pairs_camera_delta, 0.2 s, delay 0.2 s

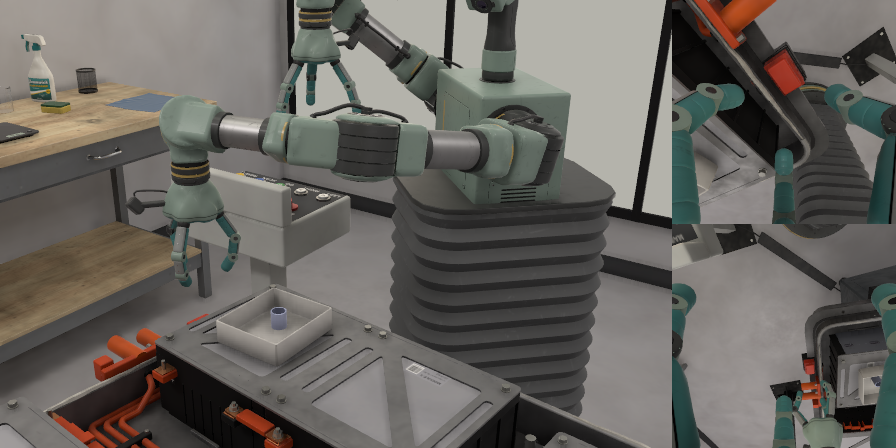R -37 -218 1395, 0 93 38, 16 37 -91, 142, tips 0 -82 147, 71 41 147, -71 41 147. L -226 69 1214, 0 93 37, -71 -26 65, 74, tips 0 45 147, 39 -22 147, -39 -22 147. Camera 681, 0 -93 -38

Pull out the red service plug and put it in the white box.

R: position x=+0 y=+0 z=+0 rotation rx=-0.1 ry=+0.0 rz=+0.0 | L: position x=-8 y=+38 z=+25 rotation rx=+0.1 ry=-2.9 rz=-1.3 grip=+5 thumb thumb_x=+0 thumb_y=+2 thumb_z=+0 index index_x=+2 index_y=-1 index_z=+0 middle middle_x=-2 middle_y=-1 middle_z=+0
